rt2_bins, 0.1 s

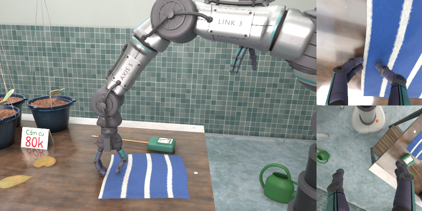R 272 -7 230, 0 0 -100, 0 100 0, 83, tips 0 -50 96, 8 49 97, -8 49 97. L 332 398 11, 0 -1 -100, -59 -80 0, 19, tips 0 16 96, 8 -15 96, -8 -15 96. Camera -162 659 343, 74 -60 -29, -62 -78 3

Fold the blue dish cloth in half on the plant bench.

0 128 128 128 128 128 128 0 128 128 128 128 128 128 128 128 128 128 128 128 128 128 128 200 128 128 128 128 128 128 128 128 128
